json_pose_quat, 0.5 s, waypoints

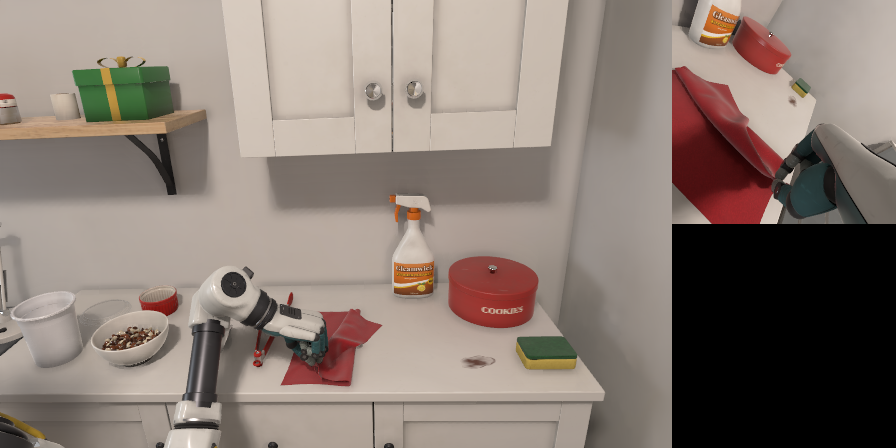R 516 -422 847, 4 -20 -98, 16 -97 21, 0, tips 16 40 122, 17 53 124, 7 45 63, -10 43 56, -22 41 51. Camera -170 -518 1369, 94 6 -34, 5 -100 -5
{"arm": {"position": [0.516, -0.422, 0.847], "rotation": [0.103, 0.991, 0.081, 0.010], "gripper": 0.000, "thumb": [0.016, 0.040, 0.122], "index": [0.017, 0.053, 0.124], "middle": [0.007, 0.045, 0.063], "ring": [-0.010, 0.043, 0.056], "little": [-0.022, 0.041, 0.051]}}

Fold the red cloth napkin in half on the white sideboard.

{"arm": {"position": [0.519, -0.399, 0.830], "rotation": [0.104, 0.993, 0.063, 0.005], "thumb": [0.017, 0.048, 0.119], "index": [0.019, 0.044, 0.121]}}
